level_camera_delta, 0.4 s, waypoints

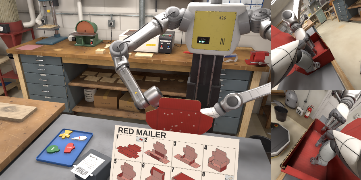R 194 710 979, -1 100 0, 97 1 -24, 29, tips 14 20 134, 17 83 134, 7 47 79, -11 43 71. L 319 683 957, -16 99 3, 97 16 -20, 0, tips 16 -38 133, 18 -59 133, 7 -48 68, -11 -47 60. Base. Camera 1568, 0 43 90, 100 1 0

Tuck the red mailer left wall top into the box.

R497511502501500502504t499497500i500501501m500500500r500500500 L499515500501500501500t501492498i501506497m500500500r500500500 B500500500
